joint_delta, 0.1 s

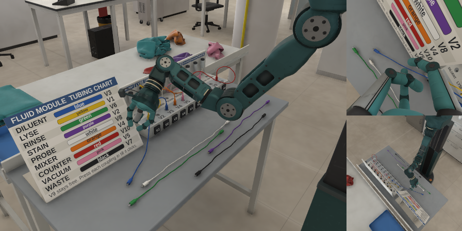R joints -18 28 89 54 -100 87, 523 270 1034, 27 33 -91, 52 -84 -15, 27, tips 0 29 107, 15 9 152, -15 9 152. Torso joints 795. Base. Camera -168 782 1625, 59 -60 -54, -72 -69 0

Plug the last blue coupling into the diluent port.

R502494451560540531499t500500500i500500500m501499499 B500500500
